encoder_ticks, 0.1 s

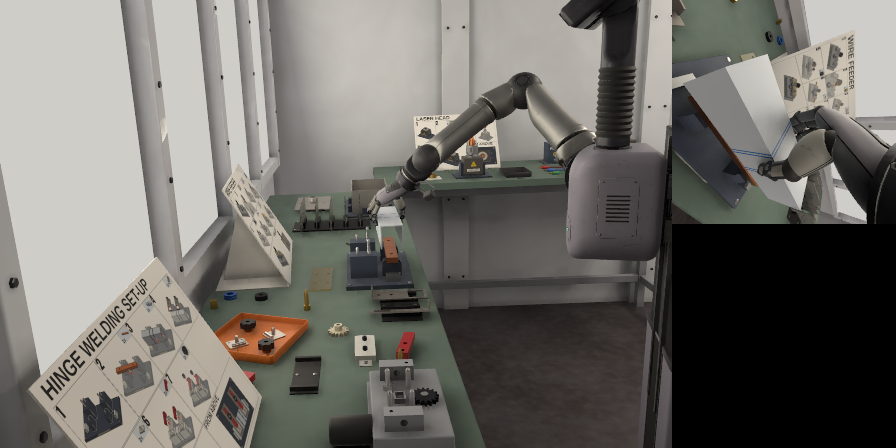R joints 145 39 17 107 -107 -32 46, 559 -252 994, 11 -37 -92, 95 30 0, 50, tips 13 7 105, 18 69 105, 3 70 105, -10 70 102. Torso joints 774. Base. Camera 215 1301 1403, 29 -92 -25, -96 -29 -5
3702,2486,2238,3271,828,1688,2566,50,13,7,105,18,69,105,3,70,105,-10,70,102,774,0,0,2048

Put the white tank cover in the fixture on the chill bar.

3682,2497,2231,3277,772,1690,2612,35,13,39,98,17,52,102,4,58,103,-10,65,101,774,0,0,2048
